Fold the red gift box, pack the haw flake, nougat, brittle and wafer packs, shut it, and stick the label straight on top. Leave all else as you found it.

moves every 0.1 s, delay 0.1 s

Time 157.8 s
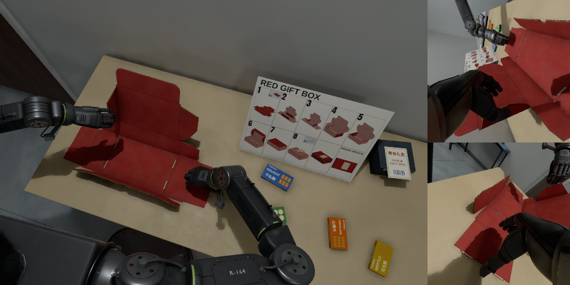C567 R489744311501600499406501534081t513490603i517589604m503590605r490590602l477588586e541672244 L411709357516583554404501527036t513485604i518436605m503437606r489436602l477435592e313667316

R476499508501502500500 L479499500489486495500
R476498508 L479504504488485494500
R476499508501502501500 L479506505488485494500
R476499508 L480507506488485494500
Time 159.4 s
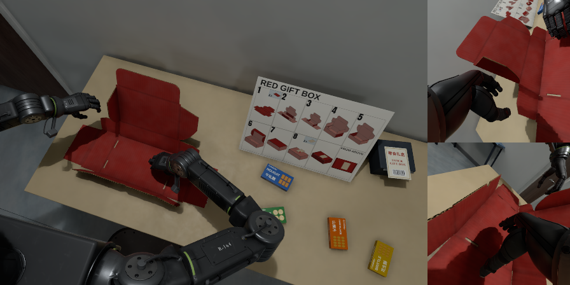C567 R457745324499600501408499539081t513490603i517589604m503590605r490590602l477588586e529686265 L397721370507598520417517447036t513485604i518436605m503437606r489436602l477435592e310672312

R478501510500501501500 L507513519494482499500
R478501510 L506513520495481499500
R478502509 L507513519495481499500e520513512
R479504509501501500500 L506513518495481498500
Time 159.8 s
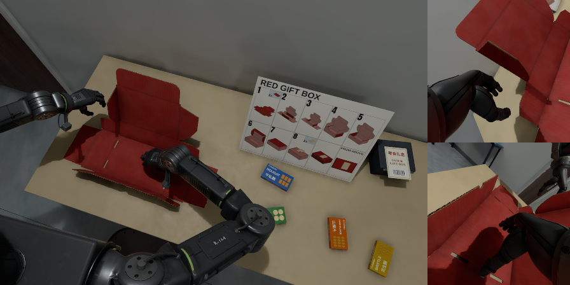C567 R449746328499600500408499540081t513490603i517589604m503590605r490590602l477588586e524690270 L399726377505599514430513429036t513485604i518436605m503437606r489436602l477435592e317677315

R484508506 L506512516495483498500
R489512503 L504510514495485499500
R495512501 L504508511496489499500
R498510499 L503505508498492500500
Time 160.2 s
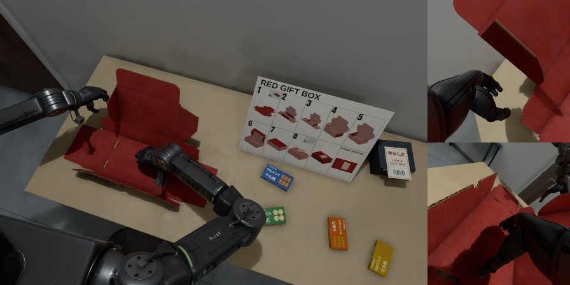C567 R445750330499600501408498540081t513490603i517589604m503590605r490590602l477588586e521692273 L400730382505600508445510417036t513485604i518436605m503437606r489436602l477435592e322681318

R500506499 L502503504499495500500
hold
hold
hold
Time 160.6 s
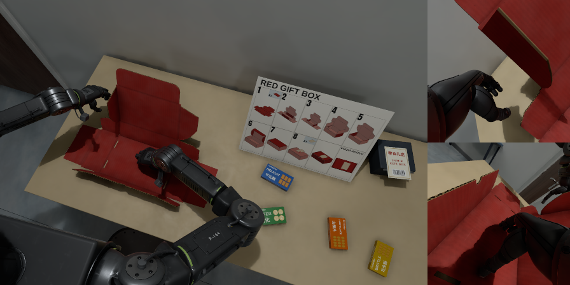C567 R445751330499600501408498540081t513490603i517589604m503590605r490590602l477588586e520693273 L401731384505600507448509415036t513485604i518436605m503437606r489436602l477435592e324682319

hold
hold
R501499499
R501499498
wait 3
R500500499
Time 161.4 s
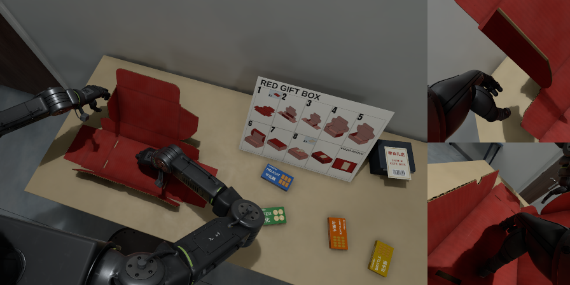C567 R445751330499600501408498540081t513490603i517589604m503590605r490590602l477588586e520693272 L401731384505600508448509415036t513485604i518436605m503437606r489436602l477435592e324682319

R500503499
R500506499
R500508499
R500509500
R500510500
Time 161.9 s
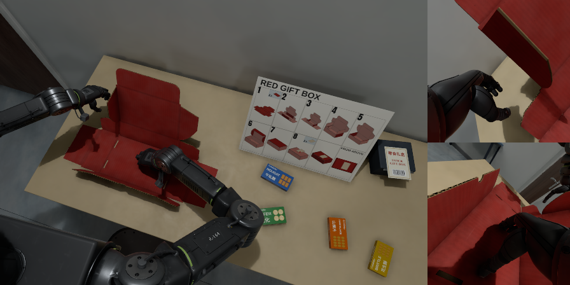C567 R445753330498600501408498540081t513490603i517589604m503589605r490590602l477588586e520694272 L401730384505600508448509415036t513485604i518436605m503437606r489436602l477435592e324682319

R500511499
R501508499
R501507499m500501501
R501506499
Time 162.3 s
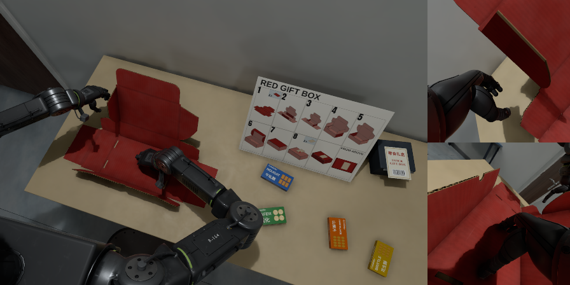C567 R445753330497600502409497540081t512488603i517589604m503589604r490590602l477588586e520694272 L401730383505600508448509415036t513485604i518436605m503437606r489436602l477435592e324682319

Rt501502501
R501505499
Rm500502502
hold
Rt500502501
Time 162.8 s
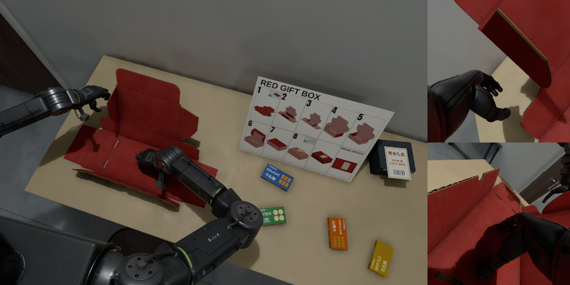C567 R445753330497600502409497540081t513489603i517589604m504589605r490590602l477588586e520694272 L401730383505600508448509415036t513485604i518436605m503437606r489436602l477435592e324682319

hold
Rt500502501
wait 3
Rm499502500 L501503500t500497500i499502500m500503499r500503500l500503500
L502507500t500495500i499504500m500506499r500505500l500505500
L505512499i500504500m500505500l500505500
